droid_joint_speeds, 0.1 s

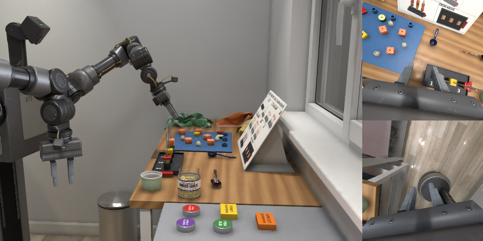R joints 125 41 -115 134 -72 18 45, 400 -268 102, 0 0 -100, -71 -71 0, 32. L joints 137 51 -125 125 -75 -7 -3, 524 388 179, 50 16 -85, 31 -95 1, 45. Torso joints 657. Base. Camera 1056 -1172 511, -30 93 -21, 95 31 0

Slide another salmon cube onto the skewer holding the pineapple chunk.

[0.01, -0.01, 0.01, -0.01, 0.00, 0.02, 0.00, 0.71, -0.07, 0.49, -0.24, -0.17, 0.05, -0.34, -0.43, 0.59, -0.005, 0.000, 0.000, 0.00]
